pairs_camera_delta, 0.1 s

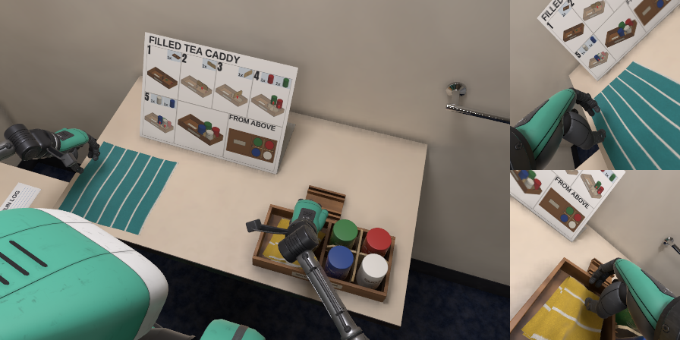R 113 135 1147, 5 43 90, 30 -87 39, 28, tips 15 25 124, 24 68 126, 6 68 125, -10 40 66, -21 39 59. L -441 -21 1219, 0 57 82, -46 73 -50, 34, tips 15 -22 124, 24 -71 125, 6 -71 126, -10 -40 66, -21 -39 60. Base. Camera 1072, 0 -57 -82

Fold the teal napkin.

R: position x=+1 y=-2 z=+1 rotation rx=+3.7 ry=+1.1 rz=-0.8 grip=+1 thumb thumb_x=+0 thumb_y=+0 thumb_z=+0 middle middle_x=+0 middle_y=+0 middle_z=+0 ring ring_x=+0 ring_y=+0 ring_z=+0 little little_x=+1 little_y=+0 little_z=-1 | L: position x=+0 y=+0 z=+0 grip=+1 thumb thumb_x=+0 thumb_y=+0 thumb_z=+0 index index_x=+0 index_y=+0 index_z=+0 middle middle_x=+0 middle_y=+0 middle_z=+0 ring ring_x=+0 ring_y=+0 ring_z=+0 little little_x=+0 little_y=+0 little_z=+0 | base forward=+0 left=+0 turn_left=+0.0
